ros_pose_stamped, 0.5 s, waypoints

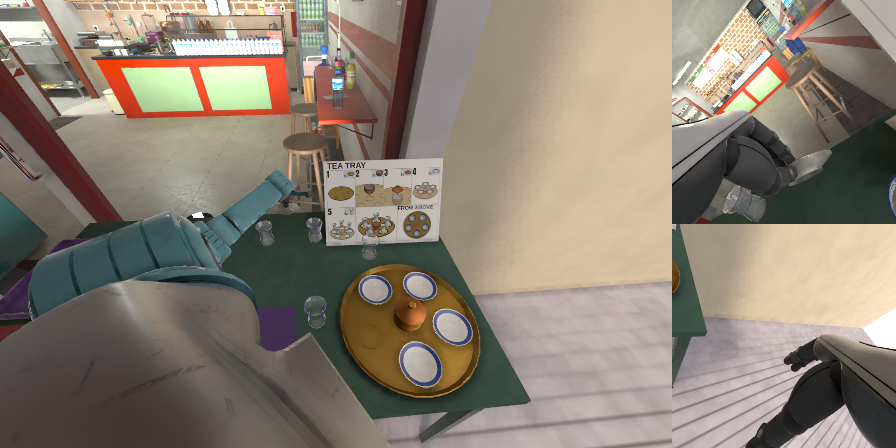R 383 -277 211, 0 0 -100, 100 0 0, 96, tips 15 -12 123, 21 106 124, 4 106 125. L 379 739 129, 7 19 -98, -37 -91 -21, 0, tips 15 -43 122, 20 -55 125, 5 -58 123. Base. Head 52 42. Camera 85 66 673, 46 59 -67, 79 -62 0
right_pose: {position: {x: 0.3830, y: -0.2766, z: 0.2107}, orientation: {x: -0.707, y: -0.707, z: 0.000, w: 0.000}}
right_gripper: {position: 0.0960}
right_thumb: {thumb_x: 0.0150, thumb_y: -0.0119, thumb_z: 0.1231}
right_index: {index_x: 0.0212, index_y: 0.1056, index_z: 0.1243}
right_middle: {middle_x: 0.0040, middle_y: 0.1061, middle_z: 0.1253}
left_pose: {position: {x: 0.3791, y: 0.7387, z: 0.1294}, orientation: {x: -0.976, y: 0.189, z: -0.018, w: 0.102}}
left_gripper: {position: 0.0000}
left_thumb: {thumb_x: 0.0154, thumb_y: -0.0428, thumb_z: 0.1219}
left_index: {index_x: 0.0205, index_y: -0.0550, index_z: 0.1245}
left_middle: {middle_x: 0.0046, middle_y: -0.0584, middle_z: 0.1234}
base: {forward: 0.0000, left: 0.0000, turn_left: 0.000}
head: {pan: 0.908, tilt: 0.733}

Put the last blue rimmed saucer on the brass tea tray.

right_pose: {position: {x: 0.3829, y: -0.2767, z: 0.2107}, orientation: {x: -0.707, y: -0.707, z: 0.000, w: 0.000}}
left_pose: {position: {x: 0.3625, y: 0.6954, z: 0.1641}, orientation: {x: -0.976, y: 0.190, z: -0.018, w: 0.102}}
left_thumb: {thumb_x: 0.0172, thumb_y: -0.0496, thumb_z: 0.1194}
left_index: {index_x: 0.0200, index_y: -0.0452, index_z: 0.1206}
left_middle: {middle_x: 0.0046, middle_y: -0.0560, middle_z: 0.1220}
